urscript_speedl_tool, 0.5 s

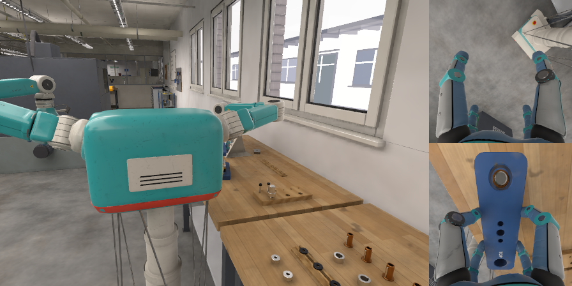R 38 380 1318, 0 100 0, 70 0 -71, 77, tips 0 -45 123, 46 0 123, 0 46 123, -45 0 123. L -665 251 979, 0 100 0, 96 0 30, 126, tips 0 73 123, 73 0 123, 0 -73 123, -73 0 123. Base. Camera 529, 0 26 97, 100 -1 0

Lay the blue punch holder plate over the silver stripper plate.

speedl(in_tool([0.000, 0.001, 0.043, 0.00, 0.00, 0.00]), a=5) # right
rq_move(130) # right
set_thumb([0.000, 0.000, 0.000]) # right
set_index([0.000, 0.000, 0.000]) # right
set_middle([0.000, 0.000, 0.000]) # right
set_ring([0.000, 0.000, 0.000]) # right
speedl(in_tool([0.000, 0.000, 0.000, 0.00, 0.00, 0.00]), a=5) # left
rq_move(0) # left
set_thumb([0.000, 0.000, 0.000]) # left
set_index([0.000, 0.000, 0.000]) # left
set_middle([0.000, 0.000, 0.000]) # left
set_ring([0.000, 0.000, 0.000]) # left
set_base([0.000, 0.000, 0.000])
